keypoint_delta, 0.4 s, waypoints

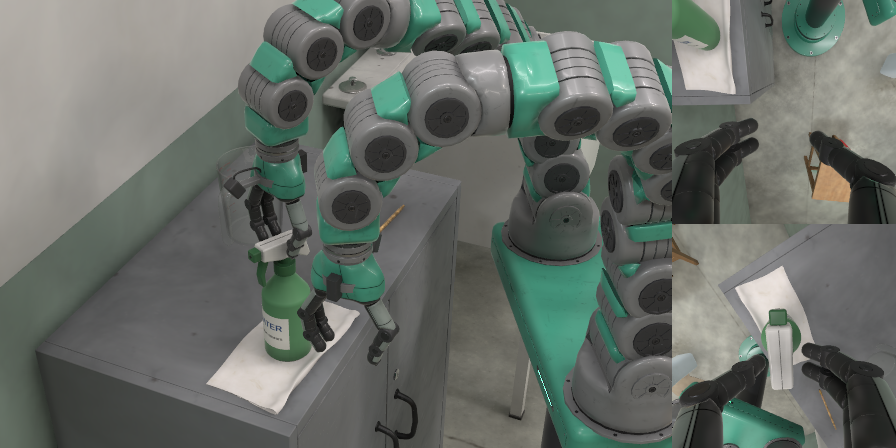R -89 842 1194, -1 100 2, -63 -2 78, 38, tips 0 -28 145, 12 27 146, -12 27 147. L 8 852 973, 0 100 0, 88 0 -48, 54, tips 0 36 146, 12 -35 147, -12 -35 147. Camera 1051, -1 56 83, 100 1 0

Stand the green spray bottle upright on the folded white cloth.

R502455501523501470477500528t500480500i500520500m500520500 L500500500503500498495500502t500500500i500500500m500500500
